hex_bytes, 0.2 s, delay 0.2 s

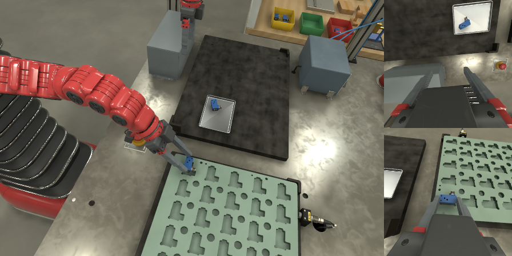R 27 646 379, 64 75 -16, -24 0 -97, 43. L 22 511 754, 0 100 0, -24 0 -97, 80. Camera 700, 6 79 61, 100 -7 0

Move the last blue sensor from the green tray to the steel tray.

800800800800800800971800800800800800800000
